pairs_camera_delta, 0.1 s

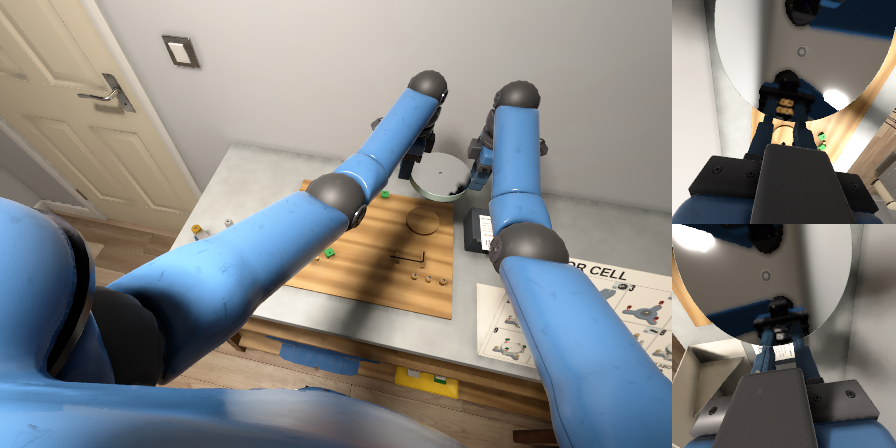R 351 -111 799, 2 56 83, 21 -81 54, 30. L 178 -141 821, -2 55 83, -21 81 -54, 30. Base. Camera 826, 0 -56 -83

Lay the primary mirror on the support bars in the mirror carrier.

R: position x=-10 y=-12 z=-14 rotation rx=+0.4 ry=-0.8 rz=+0.6 grip=-1 | L: position x=+8 y=-8 z=-18 rotation rx=+0.1 ry=+0.9 rz=-0.7 grip=-1 | base forward=+0 left=+0 turn_left=+0.0
